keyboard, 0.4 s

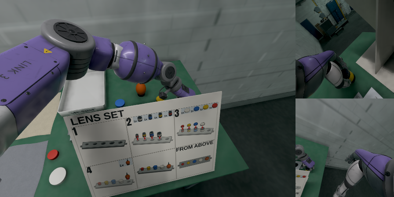R 324 46 209, 0 100 0, 21 0 98, 96, tips 15 -12 123, 21 106 124, 4 106 125, -13 107 122. L 157 493 349, 0 100 0, -100 0 8, 29, tips 15 -24 124, 24 -68 126, 6 -68 126, -10 -41 59. Base. Head 12 50. Camera 540, 0 77 64, 100 0 0

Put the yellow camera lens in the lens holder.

L> a1 r12 w2 x15 ring 0 -1 -2
